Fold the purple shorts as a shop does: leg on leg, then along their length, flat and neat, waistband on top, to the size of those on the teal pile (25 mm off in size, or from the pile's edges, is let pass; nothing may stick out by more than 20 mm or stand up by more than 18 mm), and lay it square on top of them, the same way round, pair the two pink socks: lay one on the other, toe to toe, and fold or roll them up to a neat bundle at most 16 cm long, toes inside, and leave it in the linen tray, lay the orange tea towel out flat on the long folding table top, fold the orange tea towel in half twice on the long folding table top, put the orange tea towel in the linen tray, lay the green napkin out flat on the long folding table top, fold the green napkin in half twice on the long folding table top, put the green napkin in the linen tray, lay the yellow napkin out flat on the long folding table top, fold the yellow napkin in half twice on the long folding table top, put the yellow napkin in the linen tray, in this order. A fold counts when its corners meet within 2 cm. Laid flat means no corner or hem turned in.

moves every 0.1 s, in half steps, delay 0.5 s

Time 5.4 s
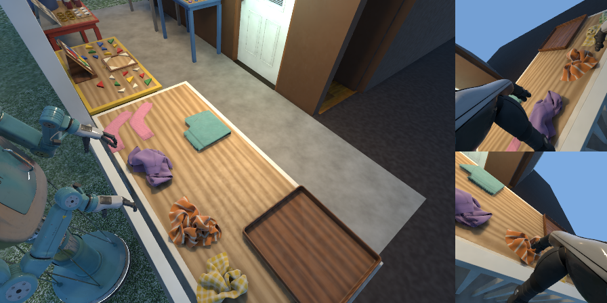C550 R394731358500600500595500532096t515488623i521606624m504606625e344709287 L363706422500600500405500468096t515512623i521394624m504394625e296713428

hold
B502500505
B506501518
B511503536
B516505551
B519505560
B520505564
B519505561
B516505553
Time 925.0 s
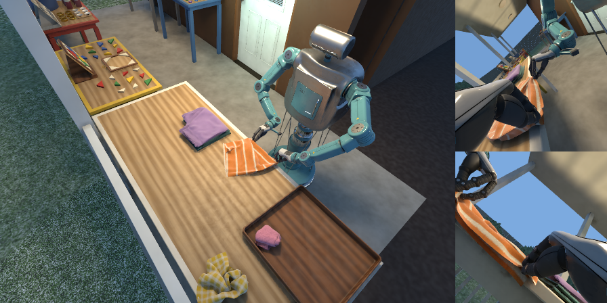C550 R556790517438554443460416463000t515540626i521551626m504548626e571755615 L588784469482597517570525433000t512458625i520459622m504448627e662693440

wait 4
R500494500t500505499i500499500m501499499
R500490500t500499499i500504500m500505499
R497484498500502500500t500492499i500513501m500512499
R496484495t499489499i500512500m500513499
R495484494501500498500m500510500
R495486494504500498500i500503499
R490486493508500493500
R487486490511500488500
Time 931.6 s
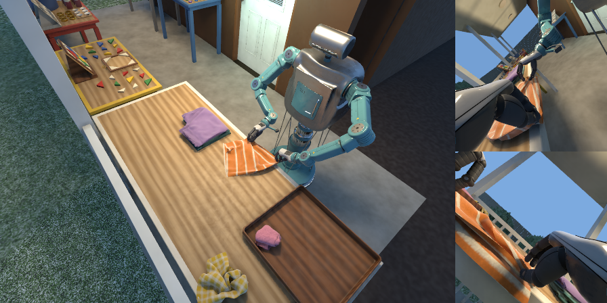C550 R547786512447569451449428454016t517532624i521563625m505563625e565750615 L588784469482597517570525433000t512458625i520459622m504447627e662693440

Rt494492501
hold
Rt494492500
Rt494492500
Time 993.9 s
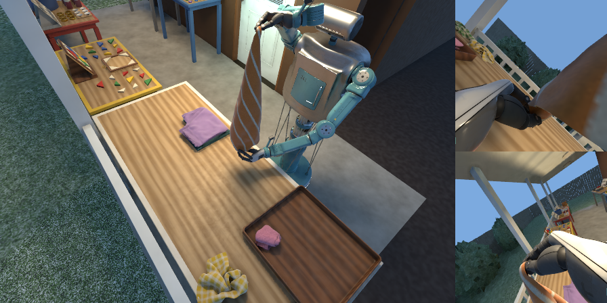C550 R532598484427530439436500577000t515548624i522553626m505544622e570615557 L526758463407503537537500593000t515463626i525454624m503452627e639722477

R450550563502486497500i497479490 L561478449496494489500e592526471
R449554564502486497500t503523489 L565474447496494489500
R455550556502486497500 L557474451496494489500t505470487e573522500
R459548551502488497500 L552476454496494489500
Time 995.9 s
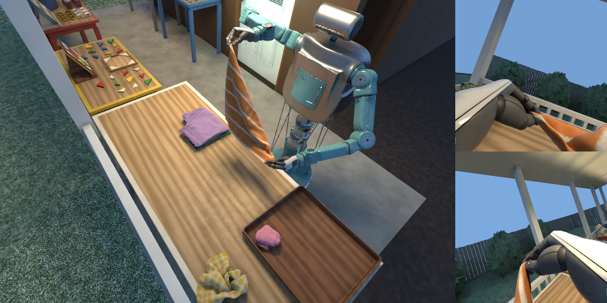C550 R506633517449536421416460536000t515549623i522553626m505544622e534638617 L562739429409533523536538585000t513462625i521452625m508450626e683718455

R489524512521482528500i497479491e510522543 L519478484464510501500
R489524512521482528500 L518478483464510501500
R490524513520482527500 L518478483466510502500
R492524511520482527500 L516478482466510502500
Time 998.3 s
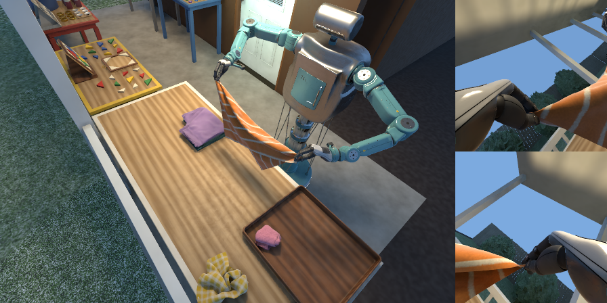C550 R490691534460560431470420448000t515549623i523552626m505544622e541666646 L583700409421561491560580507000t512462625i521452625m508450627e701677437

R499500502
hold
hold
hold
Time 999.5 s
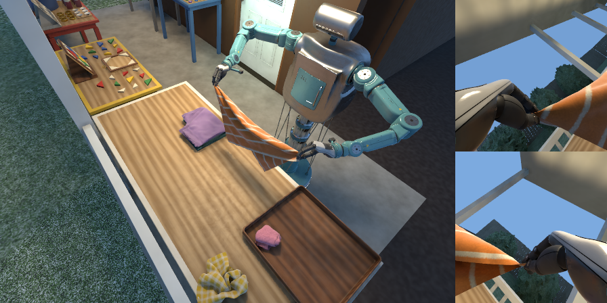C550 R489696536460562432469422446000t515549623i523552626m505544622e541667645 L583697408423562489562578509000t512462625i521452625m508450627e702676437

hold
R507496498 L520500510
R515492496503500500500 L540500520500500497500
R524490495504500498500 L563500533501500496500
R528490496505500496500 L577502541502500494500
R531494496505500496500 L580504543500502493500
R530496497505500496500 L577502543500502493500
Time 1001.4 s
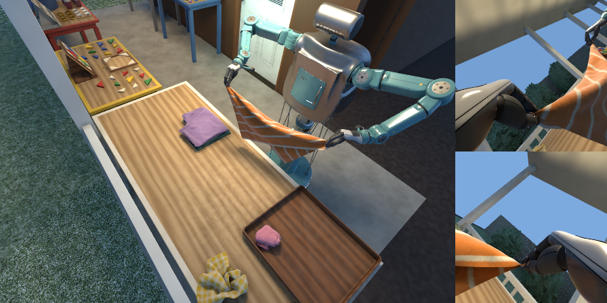C550 R507697535464570438465428440000t515549623i523552626m505544622e543662649 L627707434429569490569572510000t512462625i521452625m509450627e727643455

R490550493 L482566484
R494536495 L484548485
R496518499e493500490 L490524493
L497508498
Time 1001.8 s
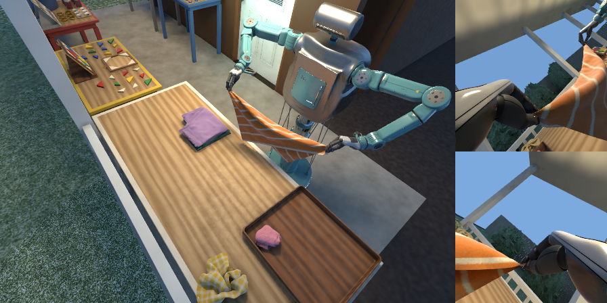C550 R508706535464570438465428440000t515549623i523552626m505544622e542665647 L630723437428569491568572510000t512462625i521452625m509450627e724653450

R500500500
hold
hold
hold
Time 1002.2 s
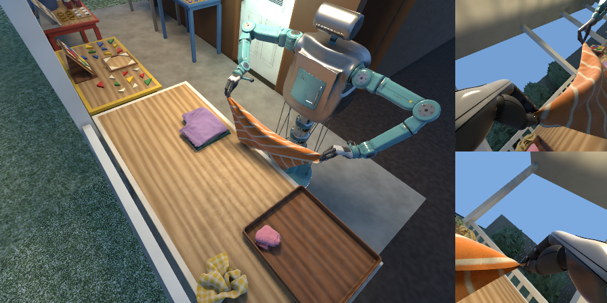C550 R507714534464570438465428440000t515549623i523552626m505544622e540668644 L627734434429569491569572510000t512462625i521452625m509450627e721663446

R489504494 L489504494
R478508486 L476508485
R467512478 L462514474498498499500
R462514471 L454518468
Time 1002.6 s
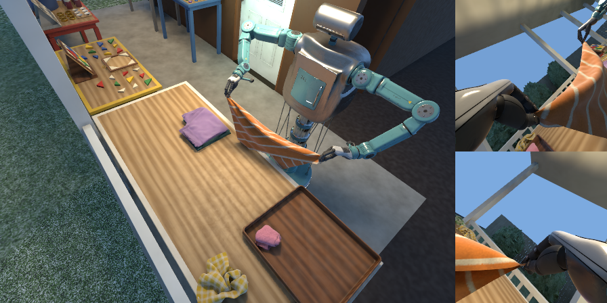C550 R507714534464570438465428440000t515549623i523552626m505544622e540668644 L627734434429569491569572510000t512462625i521452625m509450627e721663446

R459514471500502500500 L450520467
R458514473 L451520465
R456512472e483506460 L449516461
R457514470 L447514460
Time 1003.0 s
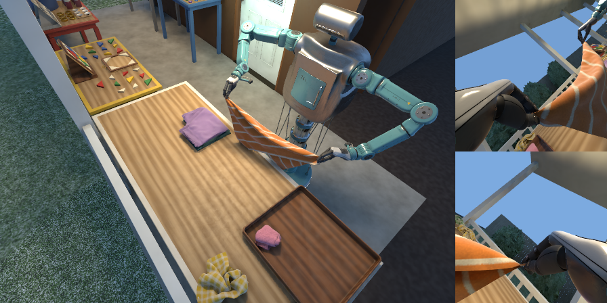C550 R503716532464570438465428440000t515549623i523552626m505544622e538668640 L622736431429570490569572510000t512462625i521452625m509450627e719667445

R456514469 L447512460
R454514471 L449512461
R453512469 L452512461e456528489
R456512469 L455512461
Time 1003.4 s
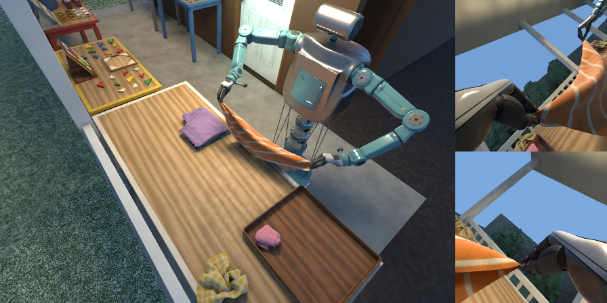C550 R494719526464570438465428440000t515549623i523552626m505544622e534670632 L612740424429570490569572510000t512462625i521452625m509450627e713676442

R464510475 L461510468
R475506484 L473508480
R486500492 L486502489
hold
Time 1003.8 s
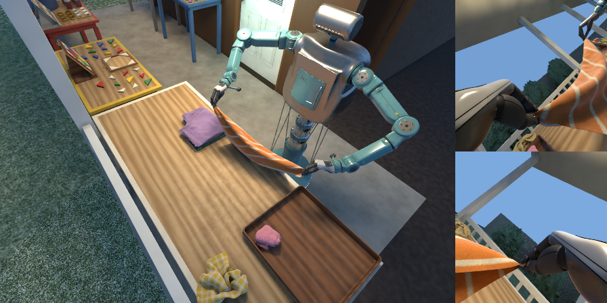C550 R484722519464570438465428440000t515549623i523552626m505544622e532674624 L601743416429570490569572510000t512462625i521452625m509450627e705684440

hold
hold
hold
hold
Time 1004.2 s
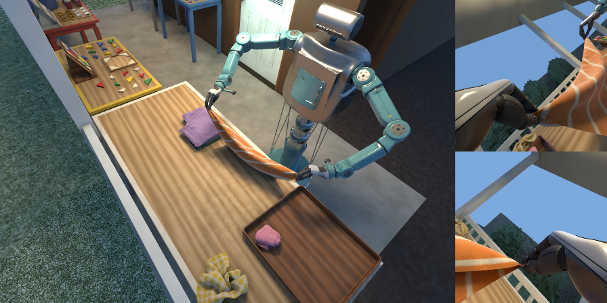C550 R479723515464570438465428440000t515549623i523552626m505544622e531676618 L594744411429570490569572510000t512462625i521452625m509450627e698687439

hold
L503500500
hold
hold
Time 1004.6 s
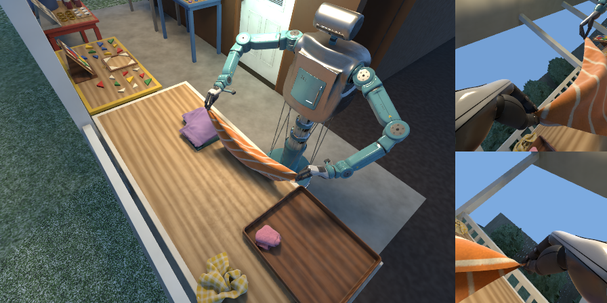C550 R479723515464570438465428440000t515549623i523552626m505544622e531676618 L595744411429570490569572510000t512462625i521452625m509450627e698687439

hold
hold
hold
hold
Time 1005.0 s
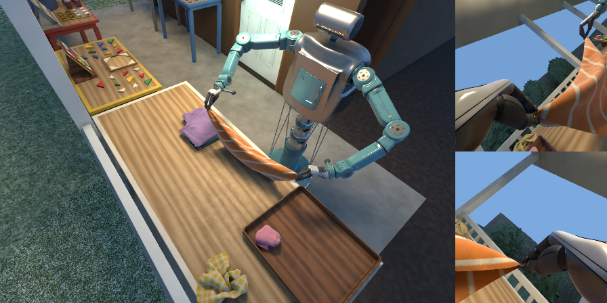C550 R479723515464570438465428440000t515549623i523552626m505544622e531676618 L595744411429570490569572510000t512462625i521452625m509450627e698687439

hold
hold
hold
R500502500 L500498500
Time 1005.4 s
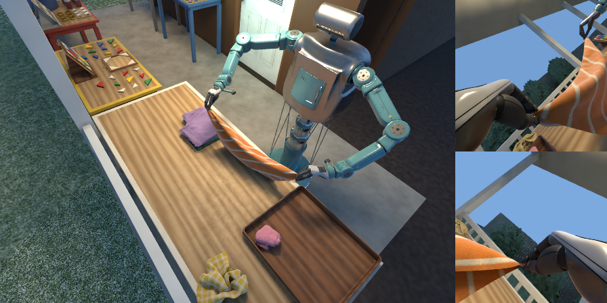C550 R479723515464570438465428440000t515549623i523552626m505544622e531676618 L595744411429570490569572510000t512462625i521452625m509450627e698687439

R498506499e502524507 Le504500498
R498514499e508550513 Le507504498
R500522500e511564516 Le510508497
R500526500e510566513 Le510508497
R500532500e510570510 L500496500e512512497
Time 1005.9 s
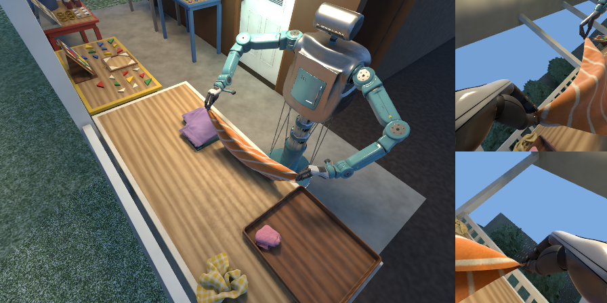C550 R479723515464570438465428440000t515549623i523552626m505544622e531676618 L595744411429570490569572510000t512462625i521452625m509450627e698687439

R499536502e508572509 Le515514496
R499540502e507572508 Le515516496
R500542500e505568506 Le515518496
R500542500e502564504 Le514518498
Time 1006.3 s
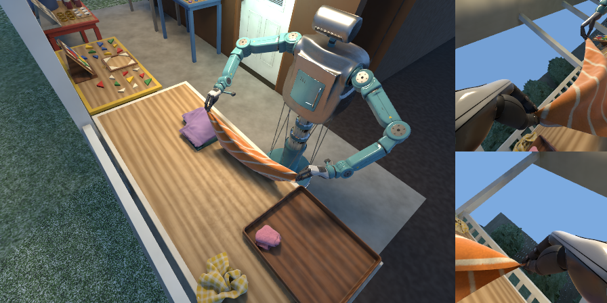C550 R479727515464570438465428440000t515549623i523552626m505544622e533688620 L595744411429570490569572510000t512462625i521452625m509450627e700689438

R500542500e502560504 Le512518497
R500540500e500556503 L500500500e511518498
R500536500e500550503 Le510516500
R500534500e500546503 L500500500e508516499
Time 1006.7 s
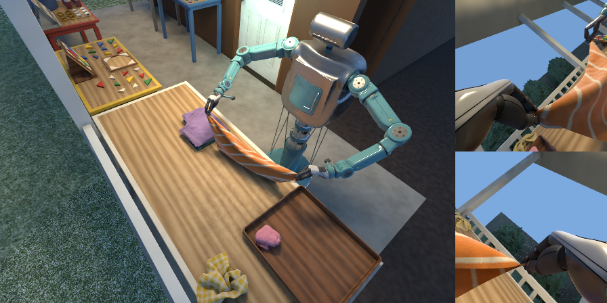C550 R478736515464570438465428440000t515549623i523552626m505544622e534703622 L595744411429570490569572510000t512462625i521452625m509450627e703692438

R500528500e500540503 Le507514500
R500522500e502534501 L500502500e506512499
R500514500
Re503518500 Le503504500
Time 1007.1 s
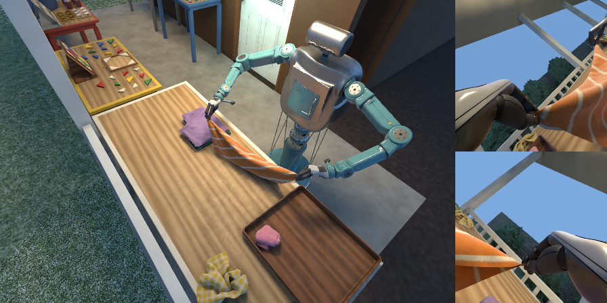C550 R478744515464570438465428440000t515549623i523552626m505544622e535714623 L595744410429570490569572510000t512462625i521452625m509450627e705696437

hold
hold
hold
hold
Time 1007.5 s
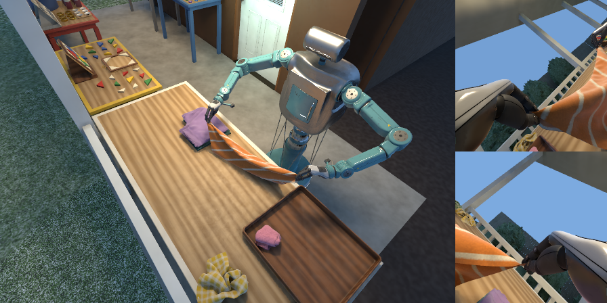C550 R478749515464570438465428440000t515549623i523552626m505544622e535721623 L595744410429570490569572510000t512462625i521452625m509450627e706698437

hold
hold
hold
R505508486503500500500 L497504500
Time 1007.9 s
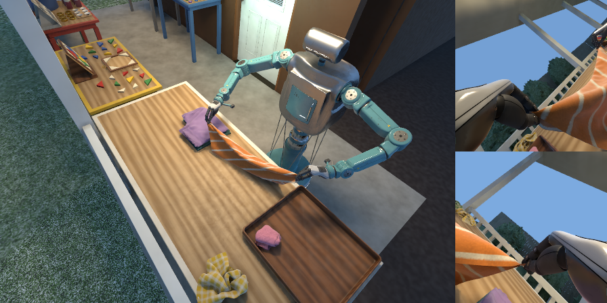C550 R478749515464570438465428440000t515549623i523552626m505544622e535723623 L595744410429570490569572510000t512462625i521452625m509450627e707698437

R510516473 L494506501
R515522456504500498500 L490510500
R520528447505500496500 L487510500
R519532444505500496500 L487510500
R518536446505500496500 L488510499
R517538448507500498500 L488512499
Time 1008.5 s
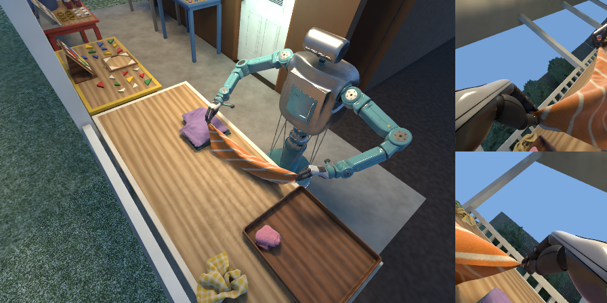C550 R479750513464570439465429439000t515549623i523552626m505544622e535723621 L594744411429570490569572510000t512462625i521452625m509450627e706699437

R515538446 L489512502
R514542448505500496500 L489512502
R513544452505500496500 L489510502
R509544454508502496500 L490510503
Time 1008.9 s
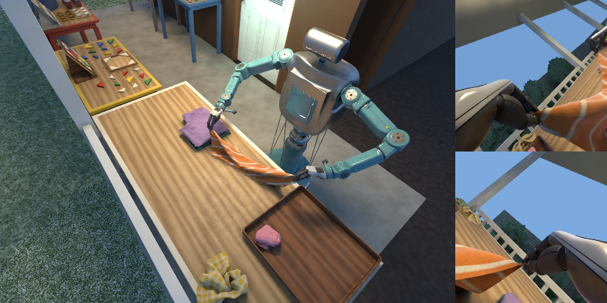C550 R483756503466573441463432437000t515549623i523552626m505544622e533726611 L592746411429570490569572510000t512462625i521452625m509450627e704701436

R511546456509502494500 L491510506
R509546454509500494500 L491508506
R508546456509500494500 L491508506
R505538466508500496500 L494508505
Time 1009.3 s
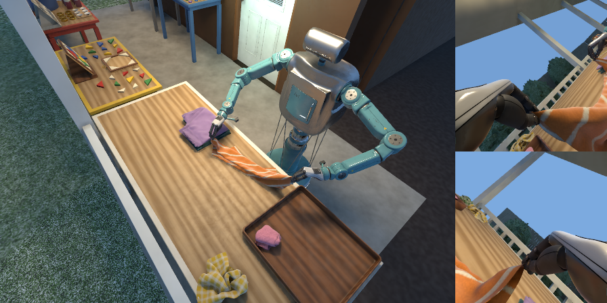C550 R486765492467576444462435434000t515549623i523552626m505544622e535729600 L590749411429570490569572510000t512462625i521452625m509450627e702704436

R501526478507500498500 L495506504
R500514490
hold
hold
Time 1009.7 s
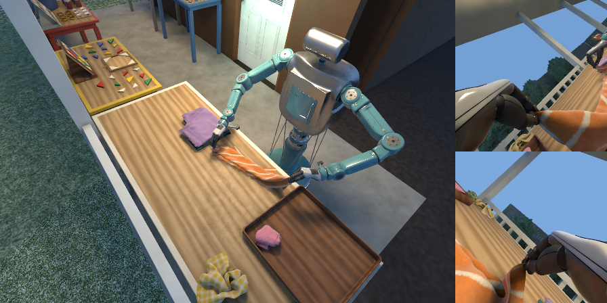C550 R488775482470580448460440431000t515549623i523552626m505544622e537731587 L588751412429570490569572510000t512462625i521452625m509450627e700705435

L500500500
hold
Rt503518491i496482492m500501500
Rt501502498i497494497m499510503
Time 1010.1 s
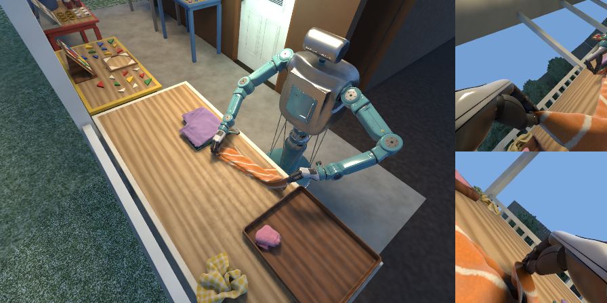C550 R488779478472583451459444429000t515549623i523552626m505544622e538731582 L587752412429570490569572510000t512462625i521452625m509450627e700706435

Rt500484501i498511499m499516503
Rt501478502i500516500m499521504
Rt501473502i499518500
Rt500482500i499510499m500512501
Rt500493499i499503499m500506500
Rt500499500i500499500
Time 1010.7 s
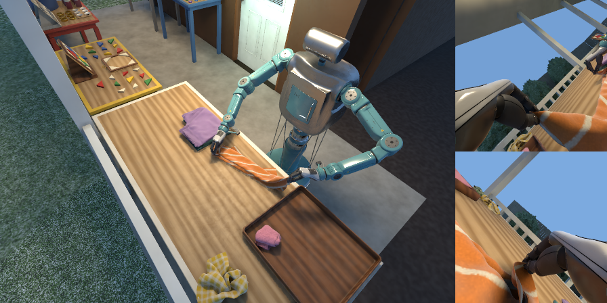C550 R488779478471583451459444429000t515548622i522555626m505547621e538731582 L587752412429570490569572510000t512462625i521452625m509450627e700706435

Rt500502500
hold
hold
hold
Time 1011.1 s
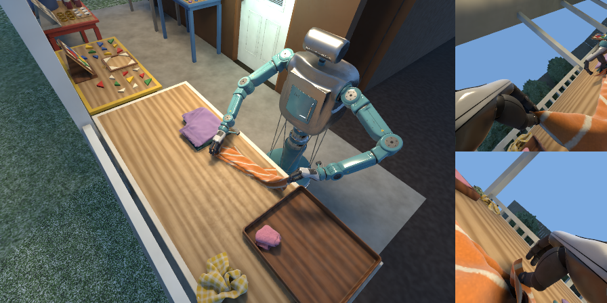C550 R488779478471583451459444429032t516523624i521571625m504568625e538731582 L587752412429570490569572510000t512462625i521452625m509450627e700706435

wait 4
R495488516
R493476535
R501464546501502498500
R519460544505502496500
R535456544509504494500
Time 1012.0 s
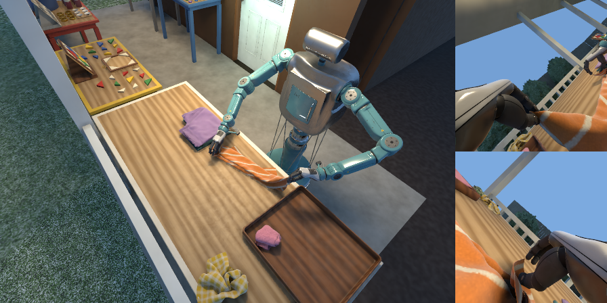C550 R488779478471583451459444429030t516525624i521569626m504570625e538731582 L587752412429570490569572510000t512462625i521452625m509450627e700706435

R545456544510506493500
R553458545512506491500e475446549
R561460549512506491500
R570462550513506492500
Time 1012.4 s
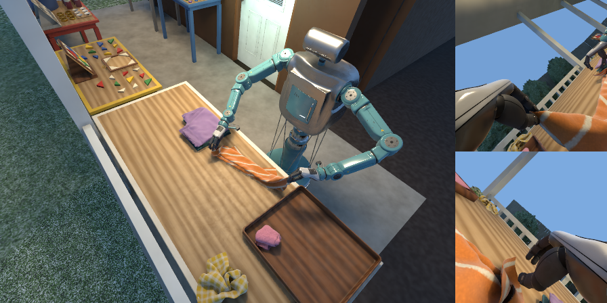C550 R489773487472583453457445428030t516525624i521569626m504570625e533725593 L586752413429570490569572510000t512462625i521452625m509450627e700706435

R571466549513506492500
R559476542510506493500e497474528
R542484531506504495500
R522492517
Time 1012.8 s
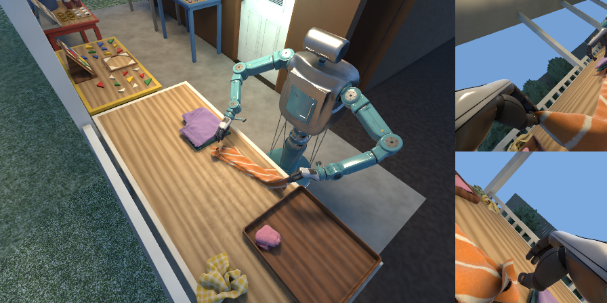C550 R500764497474588460451453427030t516525624i521569626m504570625e528715604 L587752412429570490569572510000t512462625i521452625m509450627e700706435

hold
hold
R501498498
hold
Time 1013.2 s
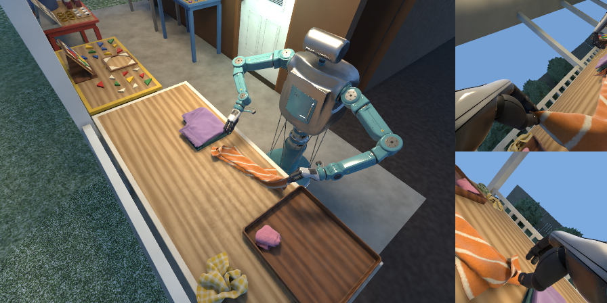C550 R512759506477592468446460426030t516525624i521569626m504570625e527710611 L587752412429570490569572510000t512462625i521452625m509450627e700706435

hold
hold
R517502488504500498500t499501501i500496500m500498501 L497498498
R538504473505500496500t499507501i500494500m500492501 L492498494
R560504457509500494500t500510500i500494500m500490500 L489498492
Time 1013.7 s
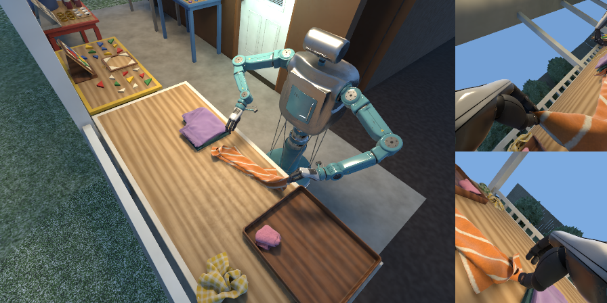C550 R514758506477592468446461426030t516525624i521569626m504570625e527710611 L587752412429570490569572510000t512462625i521452625m509450627e700706435

R572504451510500493500t500506500i500494500m500494500e497506428 L487496490
R574506448510500493500t500502499i500498499m500499499 L484496491
R571512449510500493500t501507498i500494498m500497499 L483496490
R567514448510500493500t500502500i500498500m500498500e514508418 L483498490
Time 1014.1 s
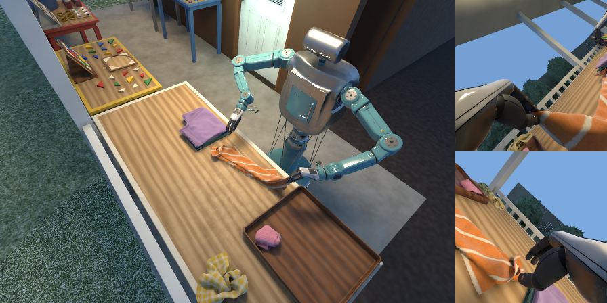C550 R517759504478593470446463425026t515526625i521566626m504567626e527710608 L586751412429570490569572510000t512462625i521452625m509450627e699706435

R564516445512500491500t500506498i500496499m500498499 L484498491502500501500
R561518443512500491500t501513495i499491497m500495498 L483500492
R559520442510500493500t500498501i500501501m500500501 L483498492
R555522444510500493500m500502501e533508422 L483498492
